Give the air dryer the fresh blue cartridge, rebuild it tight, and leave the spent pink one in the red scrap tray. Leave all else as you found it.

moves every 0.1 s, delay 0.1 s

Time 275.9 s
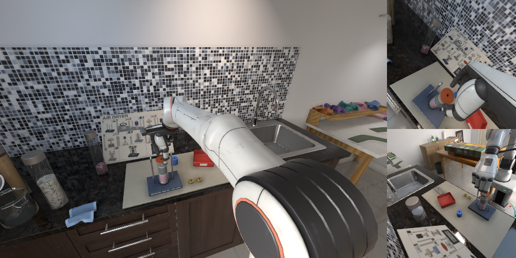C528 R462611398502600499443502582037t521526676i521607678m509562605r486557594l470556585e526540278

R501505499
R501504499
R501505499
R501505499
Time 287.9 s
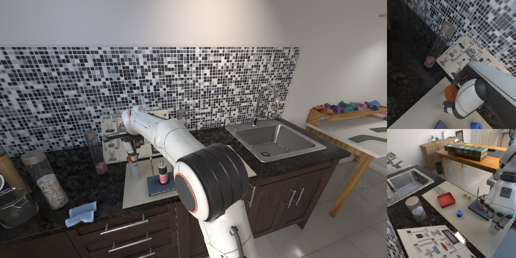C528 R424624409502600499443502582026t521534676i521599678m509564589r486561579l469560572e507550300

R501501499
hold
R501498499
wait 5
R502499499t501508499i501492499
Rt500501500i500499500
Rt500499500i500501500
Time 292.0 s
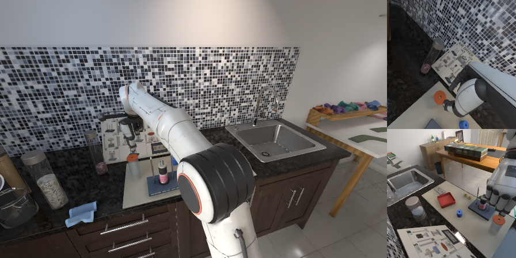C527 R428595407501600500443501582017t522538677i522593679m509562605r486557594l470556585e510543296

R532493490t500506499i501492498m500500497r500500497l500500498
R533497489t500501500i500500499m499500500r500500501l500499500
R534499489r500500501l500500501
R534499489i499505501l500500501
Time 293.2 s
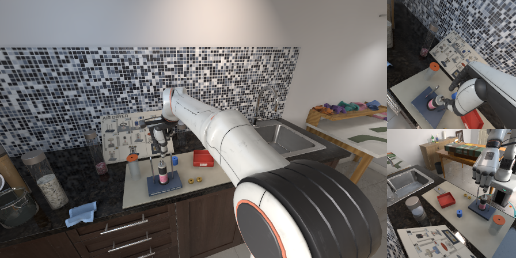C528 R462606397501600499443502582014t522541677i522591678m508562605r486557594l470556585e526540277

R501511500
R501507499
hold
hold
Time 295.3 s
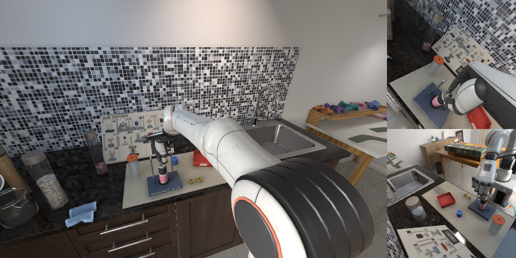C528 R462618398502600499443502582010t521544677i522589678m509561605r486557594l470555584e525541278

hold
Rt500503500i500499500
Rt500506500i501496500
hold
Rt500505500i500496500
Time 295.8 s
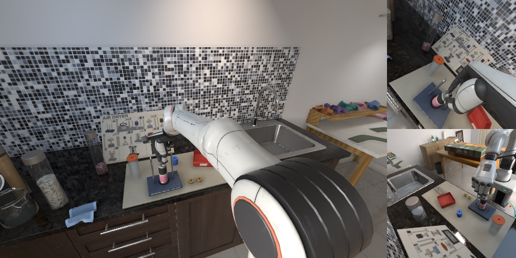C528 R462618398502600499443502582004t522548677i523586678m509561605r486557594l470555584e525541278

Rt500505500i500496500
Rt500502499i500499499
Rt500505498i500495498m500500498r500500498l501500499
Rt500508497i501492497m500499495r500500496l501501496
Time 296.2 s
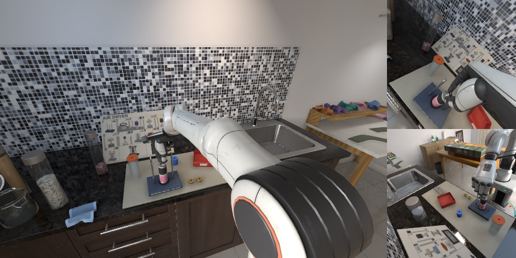C528 R462618398502600499443502582002t521550677i522585678m509562605r486557593l470555584e525541278

Rt500509497i501491497r500500496
Rm500500495r500500496l501501496
Rt501509498i501492498m500500495r500500496l501501497
Rt502509498r500500496l501501497
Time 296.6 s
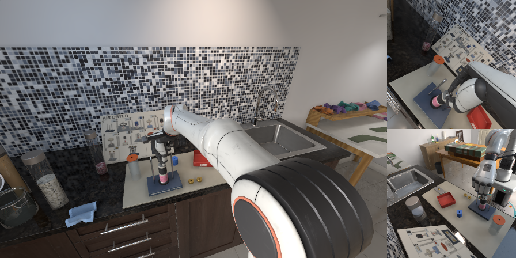C528 R462618398502600499443502582001t520550676i522584677m509561599r486557589l470557580e525541278

Rm500500496r500501496l500501497
Rm500500496r500501496l500500497
R501498499m500500496r500501496l500501497
R501496499m500500496r499501496l500501497
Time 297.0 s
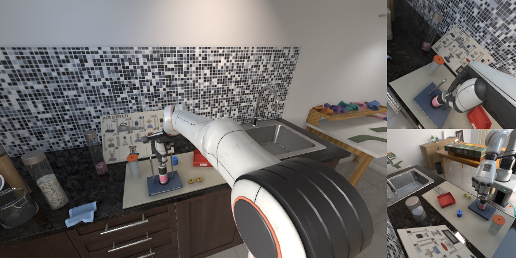C528 R462618398502600499443502582001t520551676i522584678m510561594r486558584l470558576e525541278

R500494499
R500494499m500501497r499502498l500501498
R501494499
R502494499m499502498r500502499
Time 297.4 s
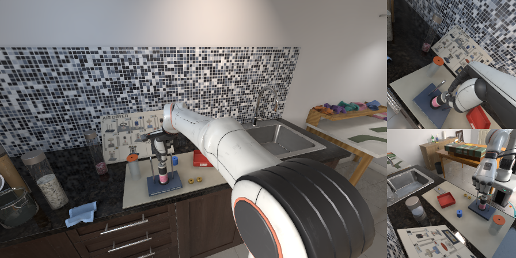C528 R462616397502600499443502582001t520551676i522584678m510562590r486559580l469559573e526541278

R501493499
R501493499
R501493499
R501494500
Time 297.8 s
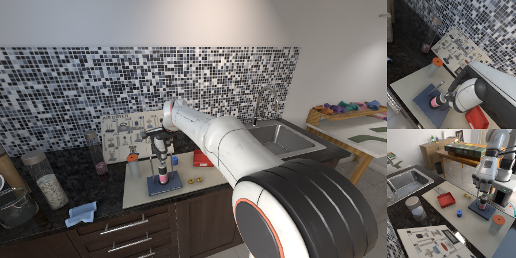C528 R462613397502600499443502582002t520551676i522584678m509564589r486560580l469559572e526540278

R501494500
R501494500
R501493499
R501493499
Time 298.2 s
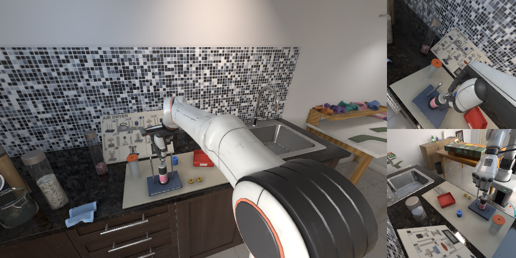C528 R462611398502600499443502582002t520551676i522584678m509564589r486560580l469559572e526540278

R501493499t503508498r499501499
R501494500
R501496500
hold
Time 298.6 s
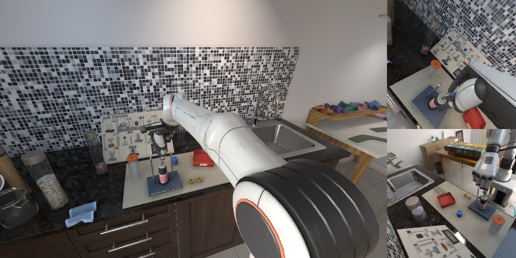C528 R462608398502600499443502582002t522550676i522584678m509564589r485561580l469559572e526540278

hold
R500496499
R500492499
R501485499
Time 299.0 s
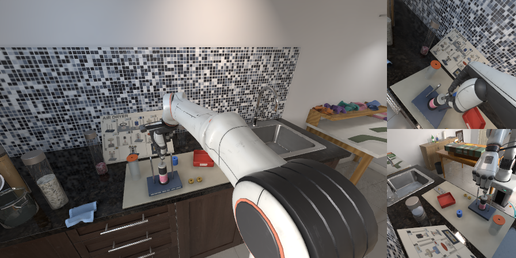C528 R462607398502600499443502582002t522550676i522584678m509564589r485561580l469559572e526540278

R503480501
R512481508500502500500
R521486516499504500500
R526492521499505501500
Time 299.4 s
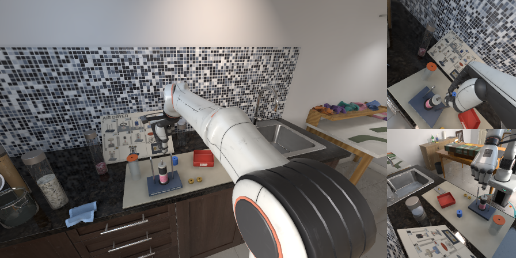C528 R467599401502600499446502584002t522550676i522584678m509564589r485561580l469559572e526541280

R529497522500506500500
R530499522500507500500
R529501522501507500500
R527508520501506499500
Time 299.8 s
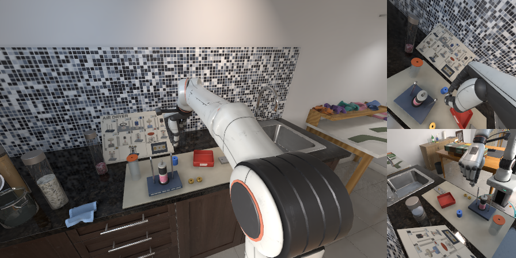C528 R479599412501600498454502589002t522550676i522584678m509564589r485561580l469559572e526542285

R524516517501505499500
R516525511501504500500
R509532505
R504536501
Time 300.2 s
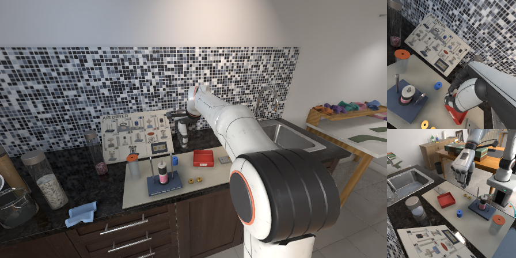C528 R486608417500600498459502591002t522550676i522584678m509564589r485561580l469559572e526542287

R502536499
R501535499
R500536498
R500536498
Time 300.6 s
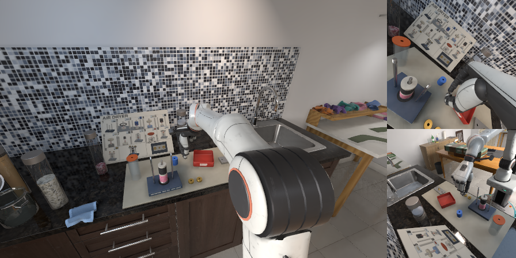C528 R487626417501600498459502591002t522550676i522584678m509564589r485561580l469559572e526543289

R500535499
R501533499500500500500
R501530498
R501524499
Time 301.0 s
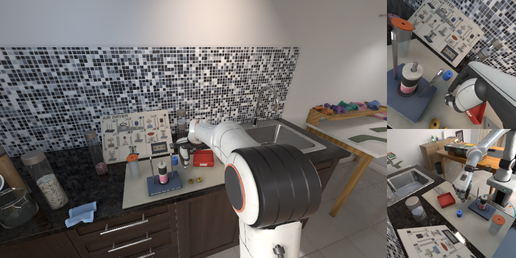C528 R487641417501600498459502591002t522550676i522584678m509564589r485561580l469559572e525544293

R501518499
R501511499t500508497
R500506499
R500502499
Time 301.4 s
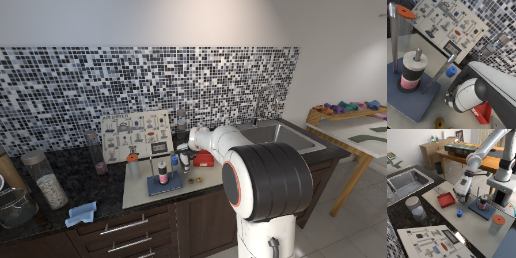C528 R487647417501600498459502591002t521551676i522584678m509564589r485561580l469559572e525545295

hold
R501499499
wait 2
R500500499
R500502499
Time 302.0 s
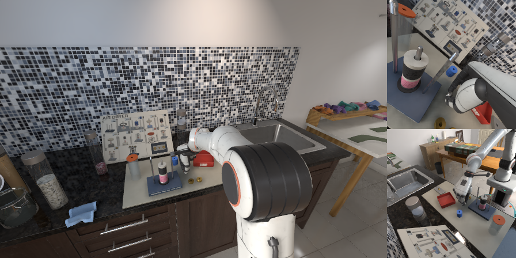C528 R487648417501600498459502591002t521551676i522584678m509564589r485561580l469559572e525545295

R500502499
R501501499
R501501499
R501502499
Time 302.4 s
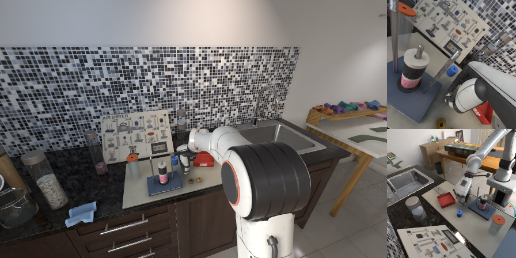C528 R487649417501600498459502591002t521551676i522584678m509564589r485561580l469559572e525545295

hold
R500501499t502508498
R500501499
R501501499
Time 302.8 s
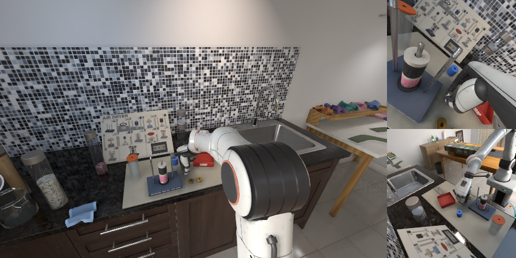C528 R487650417501600498459502591002t521551676i522584678m509564589r485561580l469559572e525545296

R501499499
hold
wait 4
Rt501505499i500496499
Rt500501500i500499500l500500501
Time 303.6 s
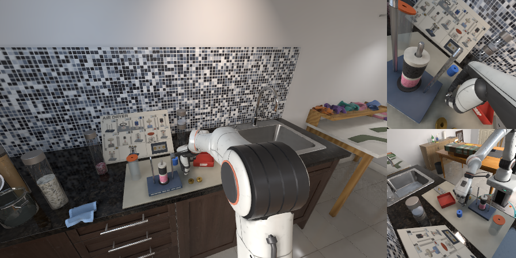C528 R487650417501600498459502591002t521550676i522584678m509564589r485561580l469559572e525545296

Rt500499500i500501500l500500501
Rt500499500i500502500l501500500
Rt500498500i499503500l501500500
Rt500498500i499503500
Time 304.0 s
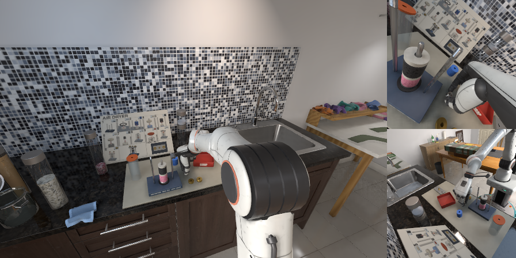C528 R487650417501600498459502591005t520548676i522586678m509564589r485561580l469559573e525545296

Rt501493500i499507500m500500503r500499502l500499502
Ri499508500m500498510r500499505l501496505
Ri499507500m500499507r501495507l501498504
Ri499505500m500496507r500498509l501498507
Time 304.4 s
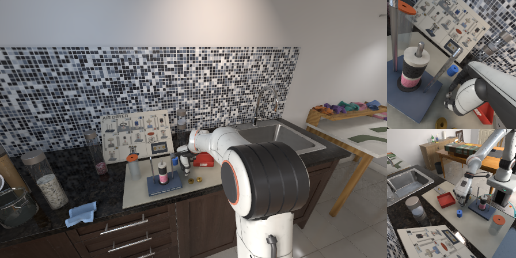C528 R487650417501600498459502591014t521542676i521593678m509562595r485560583l469557576e525545296

R500498499m500498506r500500506
R500497499i500501500r500500506l501499505
R501493499i500498500r500500503
R501489499i500496500m500501502r500500503l501500503
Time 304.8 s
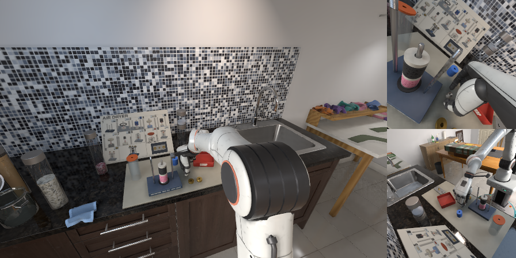C528 R487649417501600498459502591015t521541676i521597678m509559602r486557592l470555583e525545295

R501487499i500496500m500501502r500500502
R500488499i500497500m500501502
R500489499m500501502
R501492499
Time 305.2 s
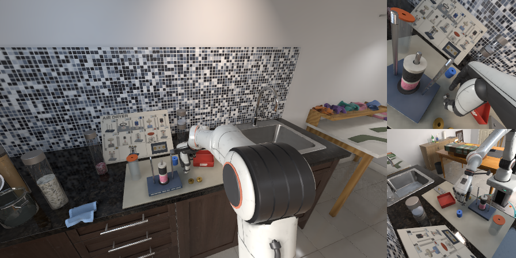C528 R487644417501600499459502591014t521541676i521593678m509560604r486557594l470556585e525544294

R501495499m499501502
hold
hold
hold
R501497499t500494500i500505500
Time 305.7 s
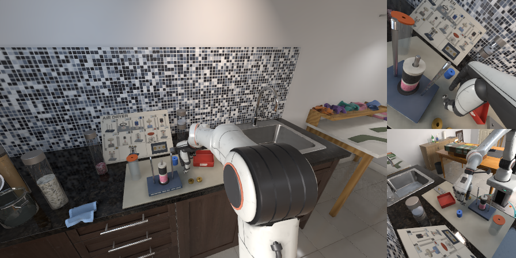C528 R487643417501600498459502591014t521541676i521593678m509561605r486557594l470556585e525544293

R501493499500500501500t500490500i500509500
R502486499499499503500m500501500
R503479499498498504500
R503472500497498505500t500498500
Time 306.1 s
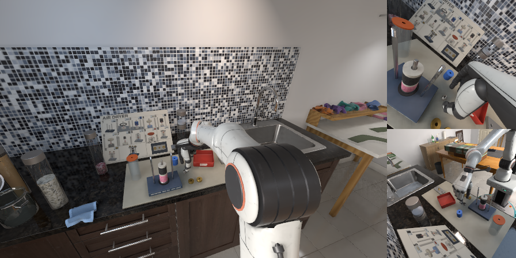C528 R487637417498600497458502591029t521532676i522602678m509562605r486557594l470556585e526544292

R503467500497498507500
R503465500496498508500
R503465499496497508500
R499467497495496509500
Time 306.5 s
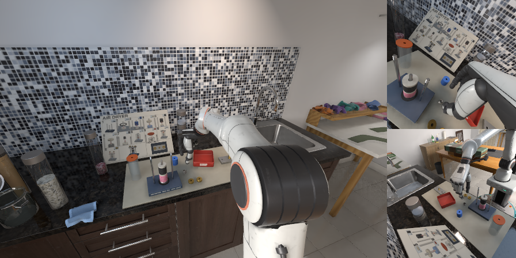C528 R487622417487599492454501589030t521531676i522602678m509562605r486557594l470556585e528544292

R495470495493494510500
R491476493492493510500
R488482491492493510500
R485484489491493511500
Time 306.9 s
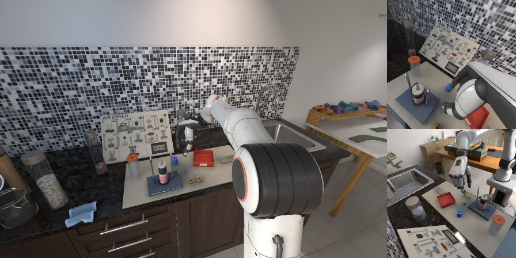C528 R483611414475595480446503584030t521531676i522602678m509562605r486557594l470556585e529545297

R485486489491492511500
R486486489491492511500
R486486489491492511500
R486486489492492511500
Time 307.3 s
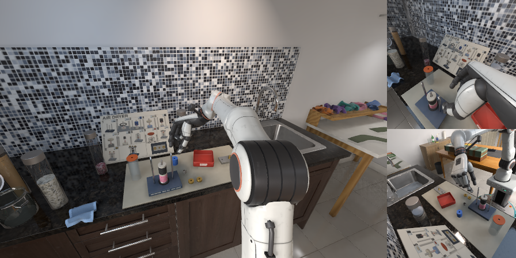C528 R477605409465588467437504577030t521531676i522602678m509562605r486557594l470556585e529547302

R485487488492492511500
R485487488491493511500
R485488489491493510500
R484498488493494508500
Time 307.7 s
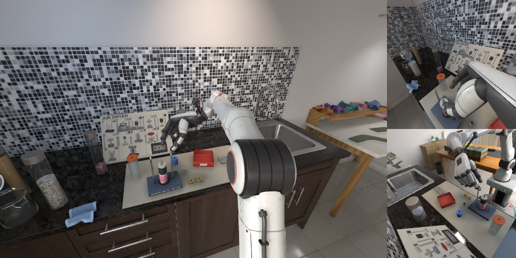C528 R469598403456575451427502568030t521531676i522602678m509562605r486557594l470556585e529551310

R482509486495496506500
R487519489497498504500
R495524493
R500523497
